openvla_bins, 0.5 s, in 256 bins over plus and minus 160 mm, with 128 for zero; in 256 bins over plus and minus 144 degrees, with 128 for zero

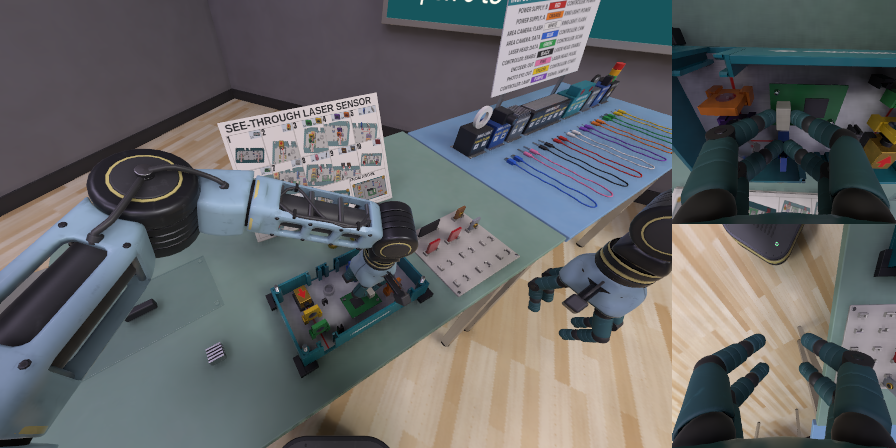R 370 149 441, 0 68 73, -49 -64 59, 36, tips 18 -27 131, 19 26 131, -19 25 131, -19 -25 131. L 62 129 580, -10 54 84, -86 38 -35, 11, tips 18 13 130, 19 -15 130, -19 -7 128, -19 6 128. Base. Head 0 47. Camera 549, 0 -68 -73

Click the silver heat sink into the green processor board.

46 110 137 132 119 113 97 128 128 128 128 128 128 128 129 128 128 128 128 120 112 108 128 128 128 39 128 130 128 128 127 128 128 122 129 128 134 129 128 128 128 128 128
